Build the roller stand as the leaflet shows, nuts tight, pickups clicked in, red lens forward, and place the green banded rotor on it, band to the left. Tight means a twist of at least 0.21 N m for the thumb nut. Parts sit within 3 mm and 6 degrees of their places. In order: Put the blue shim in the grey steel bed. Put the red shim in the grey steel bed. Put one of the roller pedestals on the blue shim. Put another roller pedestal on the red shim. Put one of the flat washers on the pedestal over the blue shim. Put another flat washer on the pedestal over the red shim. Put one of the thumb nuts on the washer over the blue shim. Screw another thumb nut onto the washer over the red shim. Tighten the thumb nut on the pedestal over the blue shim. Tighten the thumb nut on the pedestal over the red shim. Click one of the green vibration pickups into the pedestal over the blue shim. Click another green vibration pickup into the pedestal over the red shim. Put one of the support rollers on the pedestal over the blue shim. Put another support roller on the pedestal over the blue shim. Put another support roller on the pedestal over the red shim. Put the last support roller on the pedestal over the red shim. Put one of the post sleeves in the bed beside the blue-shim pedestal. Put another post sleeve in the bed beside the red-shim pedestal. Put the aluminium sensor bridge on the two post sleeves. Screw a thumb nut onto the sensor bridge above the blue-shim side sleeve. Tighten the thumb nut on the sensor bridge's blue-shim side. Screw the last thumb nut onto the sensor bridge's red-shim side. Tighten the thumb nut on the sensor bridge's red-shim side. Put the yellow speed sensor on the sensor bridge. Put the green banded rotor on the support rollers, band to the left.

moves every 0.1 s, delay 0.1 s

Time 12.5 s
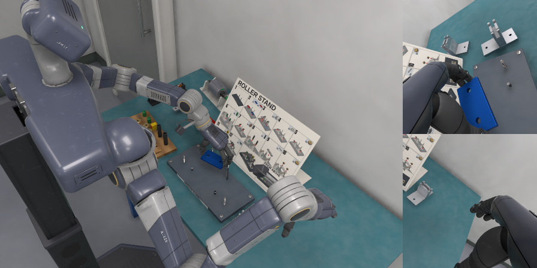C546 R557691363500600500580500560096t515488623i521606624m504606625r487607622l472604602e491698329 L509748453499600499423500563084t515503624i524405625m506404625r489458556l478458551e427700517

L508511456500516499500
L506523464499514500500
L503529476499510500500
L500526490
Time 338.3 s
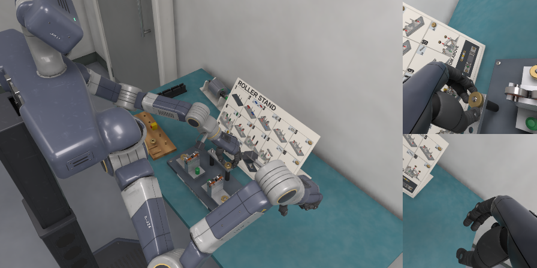C546 R552691373500600500580500561037t515521624i524573625m506573625r490541566l478539560e479689329 L520755462500600500404500528013t510464622i524432626m506441624r490459557l478459551e426712507

L495499495499520500500t504487495r499498499
L494499495499512500500t504488496i498517495m500501499
L493499494t507489496i498515496m500502499
Lt507490497m500501499
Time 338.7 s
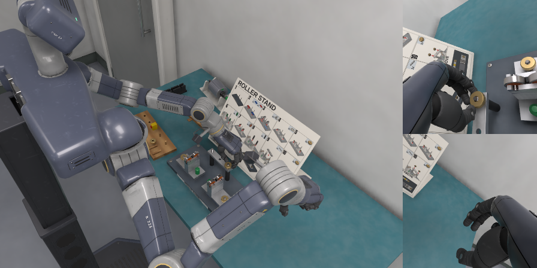C546 R552691373500600500580500561037t515521624i524573625m506573625r490541566l478539560e479689329 L521755462501600500410500544009t510462621i523432626m506443623r490457556l478458551e427711508

Lt507491497i499515496m500500499
Lt504494499i500510498
Lt501499500i500503500m500501500
Lt500501500i500499500m500499501
Lt500502499i499498499m500498500
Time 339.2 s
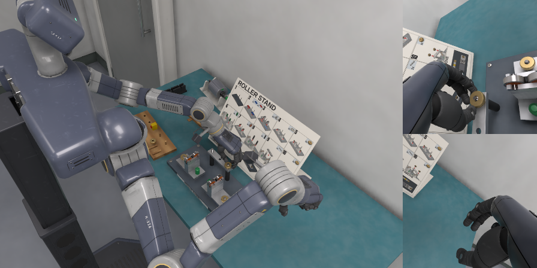C546 R552691373500600500580500561037t515521624i524573625m506573625r490541566l478539560e479689329 L520755462500600500410500544012t509463622i523429627m506442623r490457556l478458551e427711508

Lt500504500i500498499m500497500
Lt501507500i500497499m501493500r500501501l500500501
Lt503511502i500496499m501487501r500502504l500502504
Lt504510502i500497499m501485502r500501503l500501503
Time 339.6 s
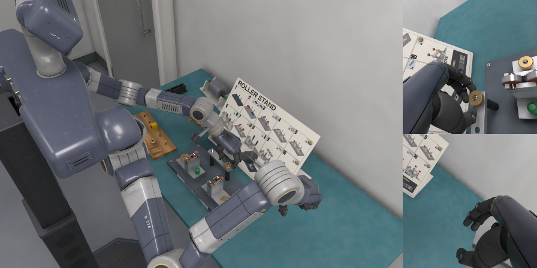C546 R552691373500600500580500561037t515521624i524573625m506573625r490541566l478539560e479689329 L520755462500600500410500544025t510470622i523425625m506435623r490458557l478459552e427711508

L497499496500501500500t504508502i501500500m501487502r500501506l501502505
Li501503500m500495501l501500503
L499500501i500504500m500502501r500500504l500500503
Lr500500502l500500502
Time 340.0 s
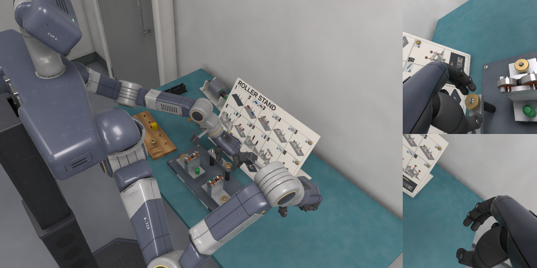C546 R552691373500600500580500561037t515521624i524573625m506573625r490541566l478539560e479689329 L519755460500600500411500545037t514478624i524427625m507425625r490459564l478460557e427711508

L498497501t501501500m500503500r500500502
L498488500l501500501
L495480502500499500500r500500501l501500501
L485474508500496500500m500501500r500501501e494496512
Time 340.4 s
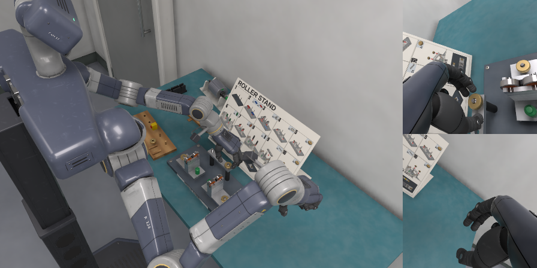C546 R552691373500600500580500561037t515521624i524573625m506573625r490541566l478539560e479689329 L518749461500600500410500544036t515478624i524428625m507427625r490459565l479460559e427710509

L474470516500493500500
L465472523500491500500
L459476526500489500500
L456481527500487501500
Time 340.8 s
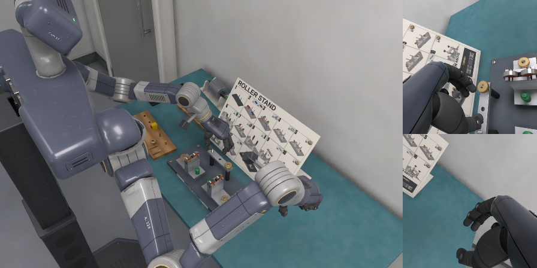C546 R552691373500600500580500561037t515521624i524573625m506573625r490541566l478539560e479689329 L506739470501600500405501532036t515479624i524428625m507428625r490460566l479460559e416713515

L455486528500487501500
L454492529500487501500e459516500
L453497530501487501500e456517495
L452500530501487501500e454518487
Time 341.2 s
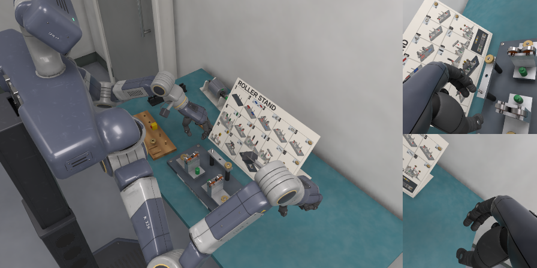C546 R552691373500600500580500561037t515521624i524573625m506573625r490541566l478539560e479689329 L486735482501600500401501513036t515479624i524428625m507428625r490460566l479460559e398721515

L452501530500487501500
L453505530500487501500
L457508526500488501500e462521449
L471508517500492501500e479516449
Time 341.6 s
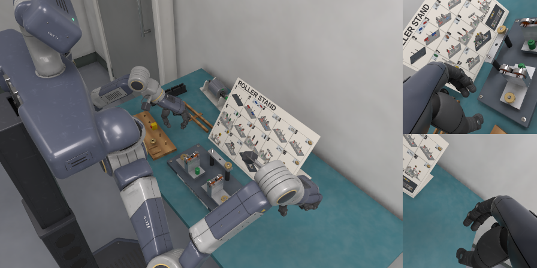C546 R552691373500600500580500561037t515521624i524573625m506573625r490541566l478539560e479689329 L466737496501600499400501492036t515479624i523428625m507428625r490460566l479460559e378730499

L483508510501496501500e493511454
L487509507501497501500e501509451
L490506508500497500500e513507438
L490505508500497500500e529500422
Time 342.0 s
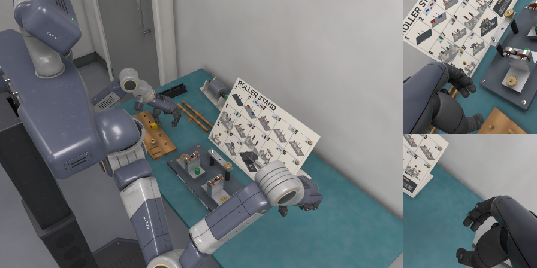C546 R552691373500600500580500561037t515521624i524573625m506573625r490541566l478539560e480689329 L461740499501600500401501487036t515479624i523428625m507428625r490460566l479460559e378734475

L488508506500497501500e529493428
L486509505501497501500e518490451
L481517510501495500500e512486455
L473530517500493500500
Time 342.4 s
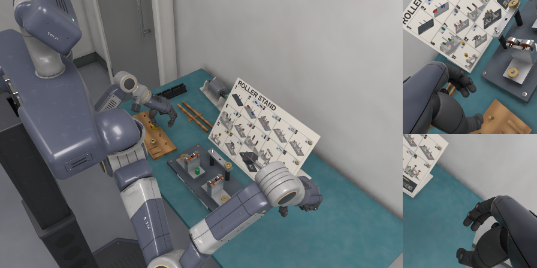C546 R552691372500600500580500561037t515521624i524573625m506573625r490541566l478539560e479689329 L456744502501600500402501482036t515479624i524428625m507428625r490460566l479460559e387730449

L469538519500492501500
L470538518500492501500
L478532513500494500500
L488525507501497500500
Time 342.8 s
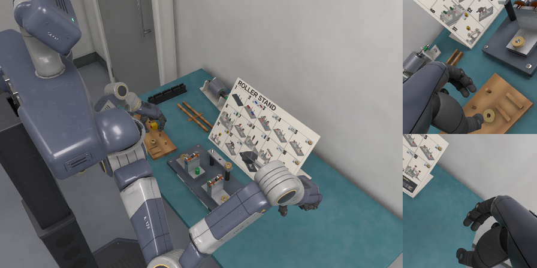C546 R552691373500600500580500561037t515521624i524573625m506573625r490541566l478539560e480689329 L445760509500600499404500472036t515479624i524428625m507428625r490460566l479460559e390725437

L495515502
L498505501
hold
hold
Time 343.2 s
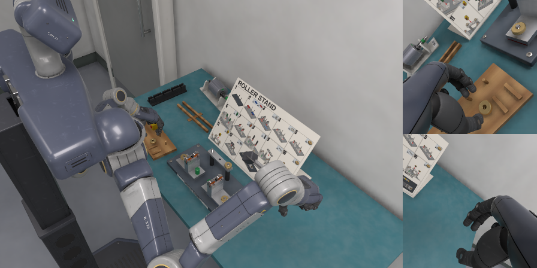C546 R552691373500600500580500561037t515521624i524573625m506573625r490541566l478539560e480689329 L444764510500600500404500471036t515479624i524428625m507428625r490460566l479460559e389724436

L499506500500499500500
L499513500
L499518500e503497497
L499520500e503498497
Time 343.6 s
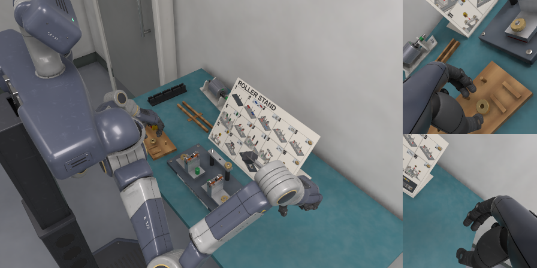C546 R552691373500600500580500561037t515521624i524573625m506573625r490541566l478539560e480689329 L444770510500600500405500470036t515479624i524428625m507428625r490460566l479460559e390723435

L499519500e502499498
L499515500
L498508500
hold
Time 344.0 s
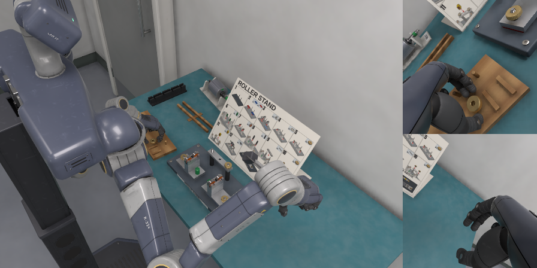C546 R552691373500600500580500561037t515521624i524573625m506573625r490541566l478539560e480689329 L444776510500600500405500470036t515479624i523428625m507428625r490460566l479460559e390723434

hold
hold
Lt500496500i500504500m500505500
hold
Li500504500m500505500
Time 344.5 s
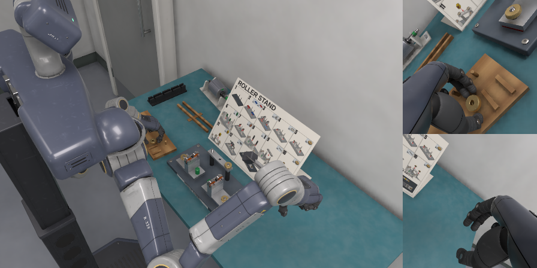C546 R552691373500600500580500561037t515521624i524573625m506573625r490541566l478539560e480689329 L444775510500600500405500470028t515475624i523431625m507432625r490460566l479460559e390723434

Lt500497500i500504500m500505500
Li500504500m500505500
Lt500497500i500504500m500506499
Lt500501500i500504500m500500499
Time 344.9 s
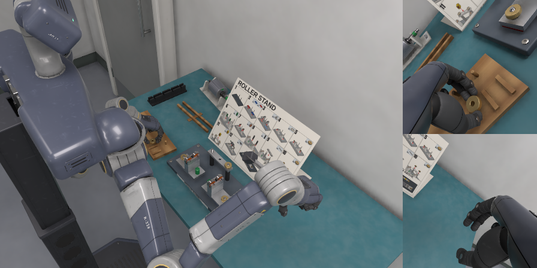C546 R552691373500600500580500561037t515521624i524573625m506573625r490541566l478539560e480689329 L444775510500600500405500470023t515474624i524435625m507436626r490460566l479460559e390723434

Li500505500m500499500
Lt500496499i500501499m500503499
Lt501488498i499503499m499506499r500499498l500500498
Lt501489498i499502499r500500497
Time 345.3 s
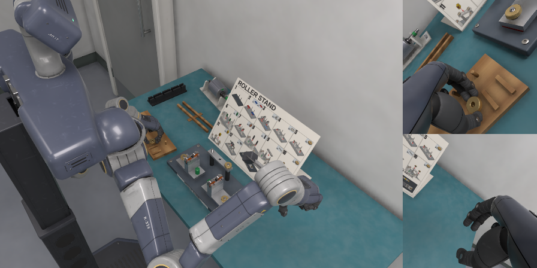C546 R552691373500600500580500561037t515521624i524573625m506573625r490541566l478539560e480689329 L444775510500600500405500470021t515473624i524436625m506437625r490460565l479460558e390723434

Lt501489498i499504499m500505498l501500497
L499496500i499505498m500506497r500500497
L499489501t500489497i499506498m500507497r500500497l501499498
L499484501t500488497r500500497l500500498
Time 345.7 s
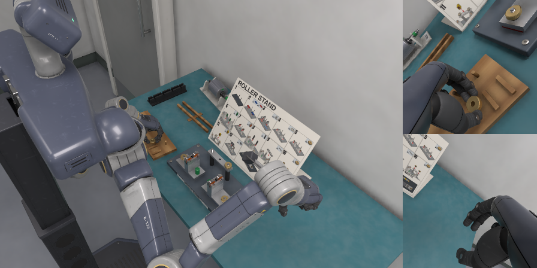C546 R552691373500600500580500561037t515521624i524573625m506573625r490541566l478539560e480689329 L444773510500600500405500470020t516473624i523437625m506438625r490460562l479460555e390723434

L499482500i500505499m500506498r500500497l500500498
L499486500
L499493500r500499497l500499498
L499499500499500500500
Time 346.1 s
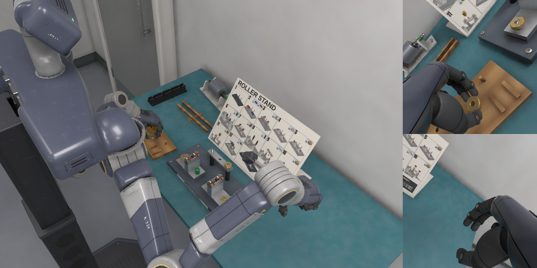C546 R552691373500600500580500561037t515521624i524573625m506573625r490541566l478539560e480689329 L444768510500600500405500470020t515473624i524437625m506438625r490460559l479460553e390723435

hold
Lr500499499l500499499
hold
L498498500
L499490500r500499499
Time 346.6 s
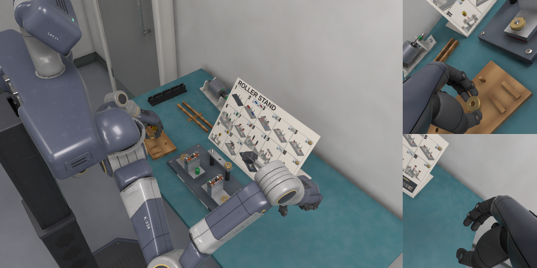C546 R552691373500600500580500561037t515521624i524573625m506573625r490541566l478539560e480689329 L444768510500600500405500470020t515473624i524437625m506438625r490459557l478458551e390724435

L501481499e502500501
L503468498e501502505
L505458497e498507513
L509452496500501500500e495514524
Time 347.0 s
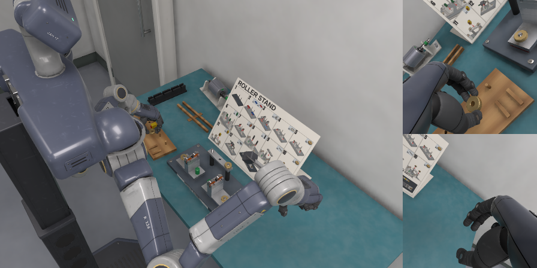C546 R552691373500600500580500561037t515521624i524573625m506573625r490541566l478539560e479689329 L446755509500600500405500470020t515472624i524437625m506438625r490458556l478458551e390725438

L512453494m500507498r499499500
L513468493500502500500t501486496i499507498m500508497
L514483493t501484496m500509497
L515490492499501499500t501483495i498508498m499509496
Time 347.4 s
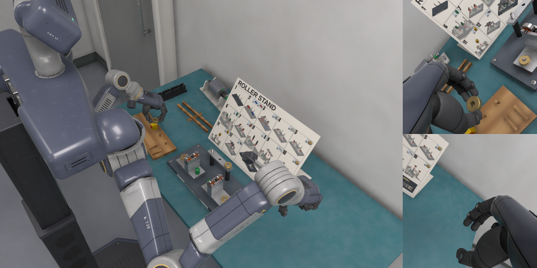C546 R552691373500600500580500561037t515521624i524573625m506573625r490541566l478539560e479689329 L452741506499600500404500472020t515472624i524437625m507438626r489457556l478458551e386731452

L516490492499501499500e494508528
L516491492500502499500e496507530
L518495489500502500500e508502512
L524498486500502500500t500489497i499505498m500506497e524496487
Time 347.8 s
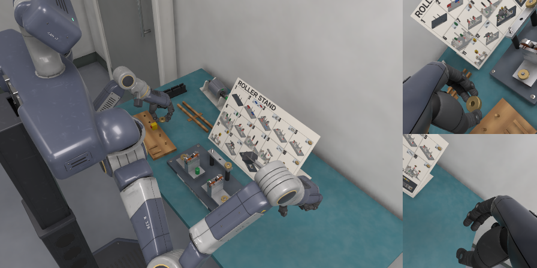C546 R552691373500600500580500561037t515521624i524573625m506573625r490541566l478539560e479689329 L460738502499600500403499474019t515472624i523437625m506438625r489457556l478458551e386734462

L529498485500503499500e533492474
L534498483500503499500e537487467
L540498480500503499500e540480463
L545499477501504499500t500488497m500507498e538476464
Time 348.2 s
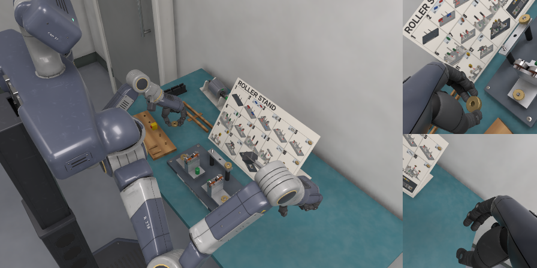C546 R552691373500600500580500561037t515521624i524573625m506573625r490541566l478539560e479689329 L478737493500600499402500479020t515472624i523437625m506438625r489457556l478458551e402728448

L546499477501504499500t500486496i499506498e535473468
L546499477500504499500t500484496i499507498m500508497e531473475
L545499476500504499500t500483495i499508498m500509496e528472479
L541506478501504499500e520480487
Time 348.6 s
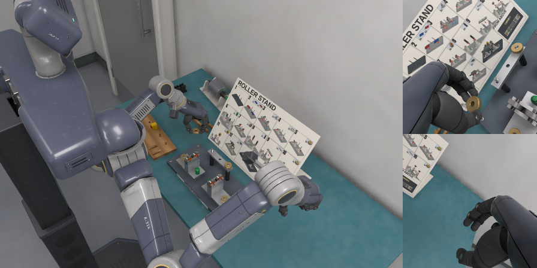C546 R552691373500600500580500561037t515521624i524573625m506573625r490541566l478539560e479689329 L496737484500600500401500484020t515472624i523437625m506438625r489457556l478458551e416716437

L534517482501503499500
L521523489500502499500
L507522495
L499516499
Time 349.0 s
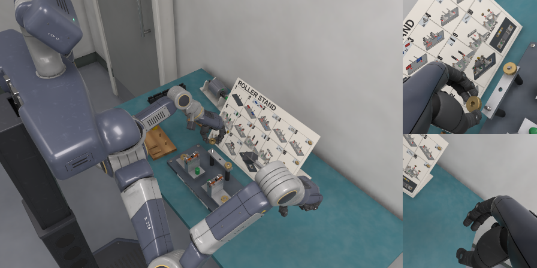C546 R552691373500600500580500561037t515521624i524573625m506573625r490541566l478539560e479689329 L507745479500600500401500488019t515472624i524437625m506438625r489457556l478458551e419714436

hold
hold
L498500500
hold
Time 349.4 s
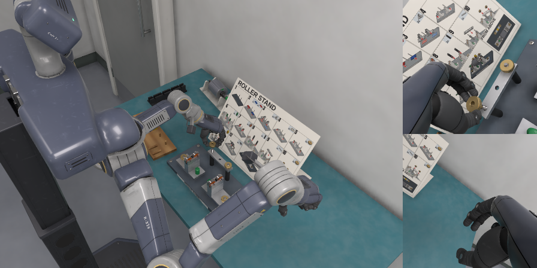C546 R552691373500600500580500561037t515521624i524573625m506573625r490541566l478539560e479689329 L506747479501600500401501487019t515472624i524437625m506438625r489457556l478458551e418715436

hold
L499503501500500501500
L499507501
L499510500
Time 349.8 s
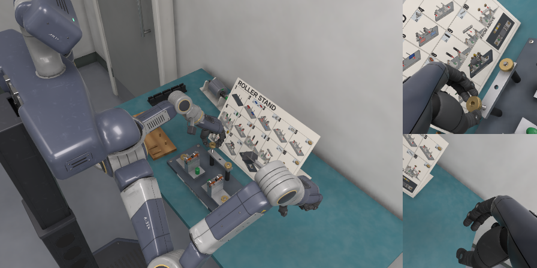C546 R552691373500600500580500561037t515521624i524573625m506573625r490541566l478539560e479689329 L507749479500600500401500487019t515472624i524437625m506438625r489457556l478458551e418715437

L498511500
L499511500
L499510500
L498506501t501486497i499506498m500508497
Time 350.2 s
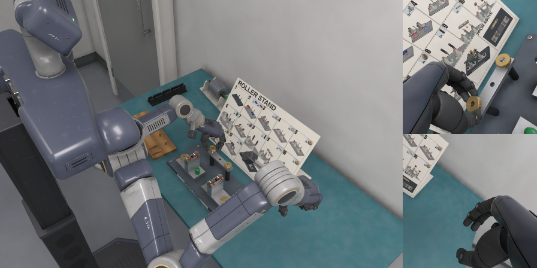C546 R552691373500600500580500561037t515521624i524573625m506573625r490541566l478539560e479689329 L507754479500600500401500487019t515472624i524438625m506438625r489457556l478458551e416716437

Lt501489497i499505498m500507497
Lt501487496
Lt501485496i499506498m500508497
L499501501t501488497i499505499m500506498
L505501501t500496500i500502500m500502500
L511501503t500501500i500499500m500499500
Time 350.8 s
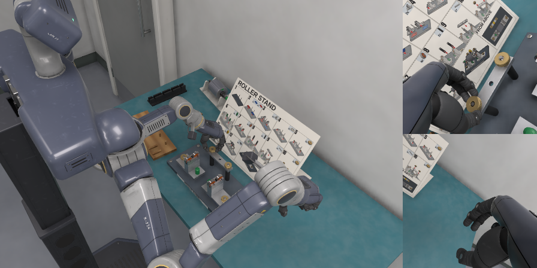C546 R552691373500600500580500561037t515521624i524573625m506573625r490541566l478539560e479689329 L507754479500600500401500488021t515475625i524439625m506440625r489457556l478458551e417716438

L511500507t500500499i500496500m500496500
L508500510t500497499i500494500m500494500e512493502
L509501511t499495499i500495500m500495500e512491500
L511500509t499498499i500490500m500489500r500501502l501502502e514489500
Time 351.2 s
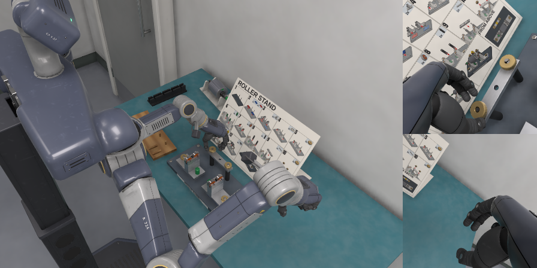C546 R552691373500600500580500561037t515521624i524573625m506573625r490541566l478539560e479689329 L510754481499600500401499487036t515486625i524434625m506435625r489457556l478458551e422713438

L512499504t501496499r500502506l500501503e516484495
L512499497t503495499r500501505l501502506e516480490
L509498491i500498501m500497501e510485491
L506498487t506494500i500499501r500500502l500500503
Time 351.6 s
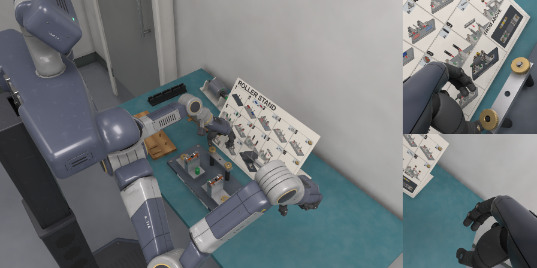C546 R552691373500600500580500561037t515521624i524573625m506573625r490541566l478539560e479689329 L515755483499600500401499487046t510486624i524425625m506425625r490459562l478460556e428707436

L502498484t509494500r500500502l500500502
L498499482t512496501r500500502
L493499484t514502502r500500502
L487501489t512508503l501500501
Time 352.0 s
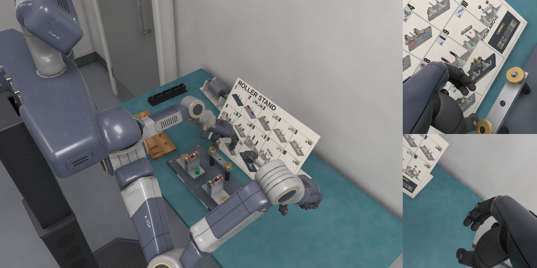C546 R552691373500600500580500561037t515521624i524573625m506573625r490541566l478539560e479689329 L517754478500600500401500488033t513472622i524424626m506424626r490459564l478461559e426706433

L484501497t506511502
L485500503t501511501r500501501
L489500507t495505500
L492501510t494502500
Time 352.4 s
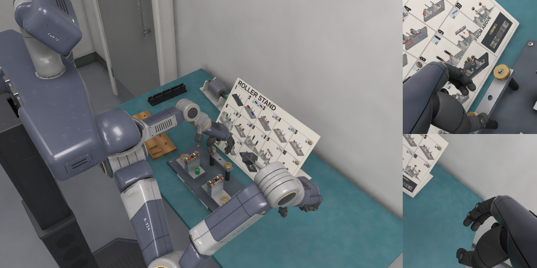C546 R551691372500600500580500561037t515521624i524573625m506573625r490541566l478539560e479689329 L511754477500600500401500487044t522484625i524424626m506424626r490459565l479461559e422708432

L497500512t493500500
L501499513t493498500
L506498511500500500500t493495499
L509498508t494493499
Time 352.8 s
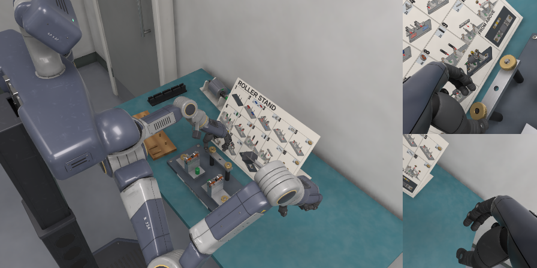C546 R552691373500600500580500561037t515521624i524573625m506573625r490541566l478539560e479689329 L511755481499600500401499487050t517489625i524424626m506424626r490460566l479461559e425708434

L512499503t496491499
L512499498t499491499
L510498492t502493500
L507498488t505494500
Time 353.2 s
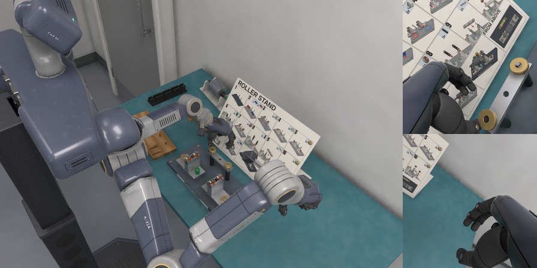C546 R552691373500600500580500561037t515521624i524573625m506573625r490541566l478539560e479689329 L515755483499600500401499487044t508483624i524424626m506424626r490460566l479461559e428706435

L502498485t507496500
L497499484t510499501
L492500487t510504501
L487501491t509509502
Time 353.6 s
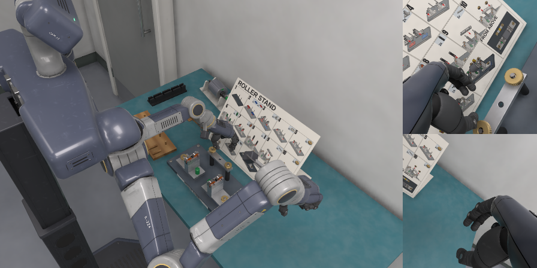C546 R552691373500600500580500561037t515521624i524573625m506573625r490541566l478539560e479689329 L517754478500600500401500488032t512471623i524424626m506424626r490460566l479461559e426706433

L485501497t506512502
L485501502t502515502
L487501508t498514501
L491501511t495510500
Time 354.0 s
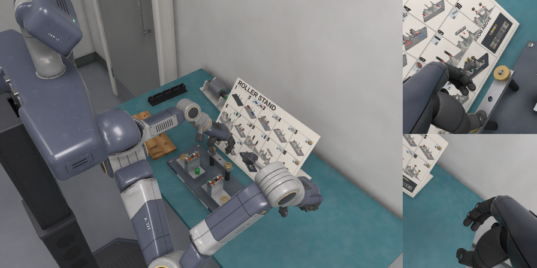C546 R552691372500600500580500561037t515521624i524573625m506573625r490541566l478539560e479689329 L512754477500600500401500487043t522482625i524424626m506424626r490460566l479461559e423708432

L496500513t494505500
L501499512t495501500
L505499509t497497500
L508499506t498494500
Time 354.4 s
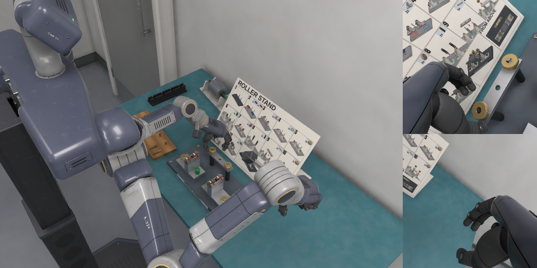C546 R552691373500600500580500561037t515521624i524573625m506573625r490541566l478539560e479689329 L511755482499600500401499487051t516490625i524424626m506424626r490460566l479461559e425708434

L510499502t499492500
L511499498t500490500
L510499492t503489500
L508499488t506489500
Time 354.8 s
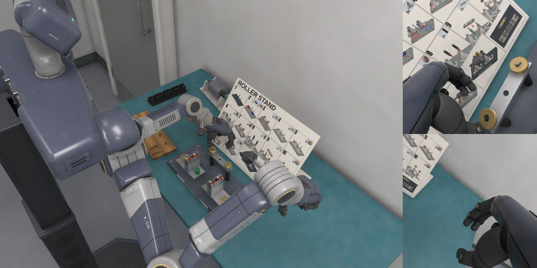C546 R552691373500600500580500561037t515521624i524573625m506573625r490541566l478539560e479689329 L515755483499600500401499487048t509488624i524424626m506424626r490460566l479461559e428706435

L503499484t509491500
L498500482t511494500
L492500485t511501501
L487501490t509507501
